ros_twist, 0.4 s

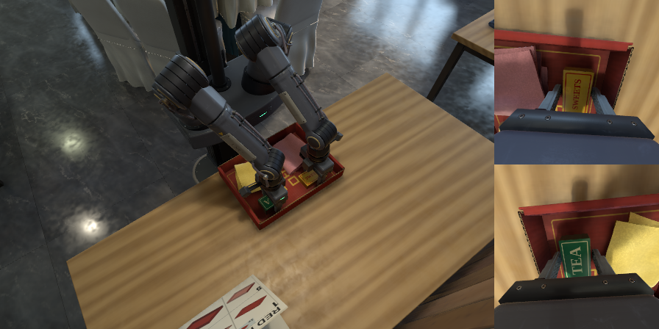R 472 -125 804, 0 0 -100, -100 3 0, 60. L 480 50 801, 0 0 -100, 100 -3 0, 60. Base. Camera 836 -386 1706, -49 26 -83, 57 82 -8

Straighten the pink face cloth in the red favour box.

right_twist: {linear: {x: -0.001, y: -0.002, z: 0.071}, angular: {x: 0.00, y: 0.00, z: 0.00}}
right_gripper: {position: 0.060}
left_twist: {linear: {x: 0.003, y: 0.000, z: 0.069}, angular: {x: 0.00, y: 0.00, z: 0.00}}
left_gripper: {position: 0.060}
cmd_vel: {linear: {x: 0.000, y: 0.000}, angular: {z: 0.000}}
